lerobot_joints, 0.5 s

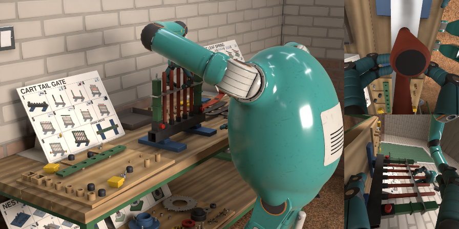R joints 69 81 -124 116 45 70 -10, 287 -174 961, 23 95 21, -23 -16 96, 126, tips 0 -75 146, 12 74 147, -12 74 147. L joints 115 34 -83 86 -69 86 -104, 439 -27 1067, 0 0 -100, -100 -2 0, 31, tips 0 26 130, 12 -22 132, -12 -22 131. Torso joints 482. Base. Camera -721 1568 1523, 58 -77 -28, -80 -60 -1
{"right_j1.pos": 69.3, "right_j2.pos": 80.5, "right_j3.pos": -124.1, "right_j4.pos": 116.4, "right_j5.pos": 45.1, "right_j6.pos": 70.3, "right_j7.pos": -10.4, "right_grip.pos": 100, "right_thumb_x.pos": 0.0, "right_thumb_y.pos": -75.0, "right_thumb_z.pos": 145.6, "right_index_x.pos": 11.5, "right_index_y.pos": 73.7, "right_index_z.pos": 146.7, "right_middle_x.pos": -11.5, "right_middle_y.pos": 73.7, "right_middle_z.pos": 146.7, "left_j1.pos": 115.3, "left_j2.pos": 33.7, "left_j3.pos": -83.2, "left_j4.pos": 85.7, "left_j5.pos": -69.4, "left_j6.pos": 86.0, "left_j7.pos": -103.9, "left_grip.pos": 24, "left_thumb_x.pos": 0.0, "left_thumb_y.pos": 26.0, "left_thumb_z.pos": 129.8, "left_index_x.pos": 11.5, "left_index_y.pos": -21.8, "left_index_z.pos": 131.6, "left_middle_x.pos": -11.5, "left_middle_y.pos": -21.9, "left_middle_z.pos": 131.4, "t1.pos": 482.0, "forward.pos": 0.0, "left.pos": 0.0, "turn_left.pos": 0.0}

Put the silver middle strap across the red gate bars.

{"right_j1.pos": 69.3, "right_j2.pos": 80.5, "right_j3.pos": -124.1, "right_j4.pos": 116.3, "right_j5.pos": 45.1, "right_j6.pos": 70.3, "right_j7.pos": -10.4, "right_grip.pos": 100, "right_thumb_x.pos": 0.0, "right_thumb_y.pos": -74.9, "right_thumb_z.pos": 145.6, "right_index_x.pos": 11.5, "right_index_y.pos": 73.6, "right_index_z.pos": 146.8, "right_middle_x.pos": -11.5, "right_middle_y.pos": 73.6, "right_middle_z.pos": 146.8, "left_j1.pos": 115.3, "left_j2.pos": 33.6, "left_j3.pos": -83.2, "left_j4.pos": 85.5, "left_j5.pos": -69.4, "left_j6.pos": 86.0, "left_j7.pos": -104.0, "left_grip.pos": 29, "left_thumb_x.pos": 0.0, "left_thumb_y.pos": 30.0, "left_thumb_z.pos": 129.7, "left_index_x.pos": 11.5, "left_index_y.pos": -26.4, "left_index_z.pos": 131.4, "left_middle_x.pos": -11.5, "left_middle_y.pos": -26.1, "left_middle_z.pos": 131.2, "t1.pos": 482.1, "forward.pos": -0.1, "left.pos": 0.0, "turn_left.pos": 0.0}
